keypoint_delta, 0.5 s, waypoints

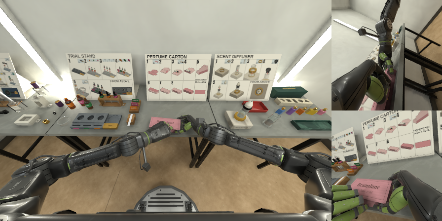R 64 512 357, -78 61 10, 13 0 99, 43, tips 16 8 125, 16 87 127, 7 45 63, -10 43 56, -22 42 51. L 13 506 309, 30 76 58, -85 48 -19, 0, tips 21 -44 80, 17 -47 124, 6 -43 75, -10 -40 66, -22 -39 60. Base. Camera 537, 0 74 68, 100 0 0

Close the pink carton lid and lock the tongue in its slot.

R500502500502500515498500485t498511499i500492501m500500501r500500500l501498502 L500506510500500500500500500t500500500i500499501m500500500r500500500l500500500 B500500500
